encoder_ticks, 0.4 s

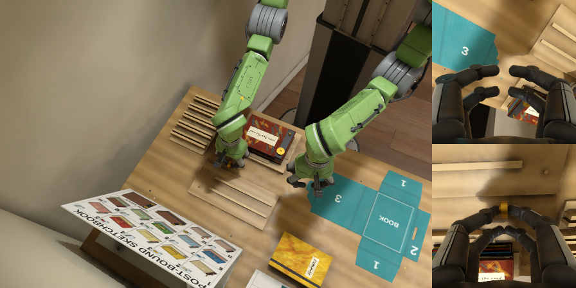R joints -18 -9 48 48 146 106 -117, 471 -70 23, 0 0 -100, 21 -98 0, 8, tips 18 -12 146, 18 12 146, -18 8 145, -18 -8 145. L joints -6 -22 45 86 125 140 -101, 416 166 117, 0 0 -100, 61 -79 0, 12, tips 18 14 131, 18 -14 131, -18 -14 131, -18 14 131. Torso joints 842. Base. Camera 779 252 1014, -28 -36 -89, -66 75 -9
1840,1943,2597,2597,3714,3249,717,8,18,-12,146,18,12,146,-18,8,145,-18,-8,145,1984,1799,2556,3031,3476,3646,898,12,18,14,131,18,-14,131,-18,-14,131,-18,14,131,842,0,0,2048

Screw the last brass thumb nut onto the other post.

1834,1947,2583,2595,3722,3232,730,0,18,-9,145,18,8,145,-18,7,144,-18,-8,144,1984,1799,2556,3031,3476,3646,899,12,18,14,131,18,-15,131,-18,-14,131,-18,14,131,842,0,0,2048
